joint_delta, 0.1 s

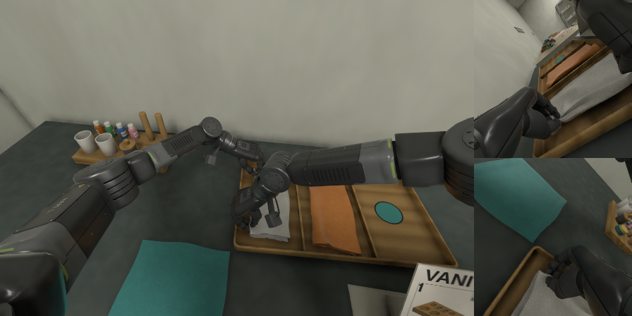R joints 97 7 -121 90 106 -37 -25, 388 63 30, 4 -24 -97, -14 96 -24, 0, tips 17 41 123, 25 55 125, 6 54 124, -10 43 56, -22 42 51. L joints 63 26 -68 55 115 -58 -75, 576 83 33, 4 -28 -96, -14 95 -28, 0, tips 16 -41 124, 21 -54 126, 2 -50 125, -10 -43 56, -22 -42 51. Torso joints 301. Base. Head 14 43. Camera 91 22 594, 68 18 -71, 25 -97 -1

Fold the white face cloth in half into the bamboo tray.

R500501501502499499501500t502523490i495486495m499488494r499500500l501500500 L501499499499499500500500t502475488i498517493m503511494r499500500l501501501 B500500500 E499500
